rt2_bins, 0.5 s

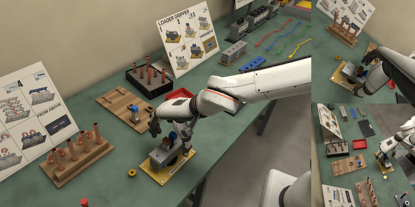R 513 26 108, -1 0 -100, 97 -25 -1, 104, tips 22 1 177, 33 126 178, 9 127 178, -14 57 94, -31 56 85. Base. Camera 314 508 724, 35 -67 -66, -88 -47 1

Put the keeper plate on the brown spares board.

0 128 128 114 128 128 128 123 128 141 128 128 120 128 128 119 128 128 128 128 128 128 128 128 128 128
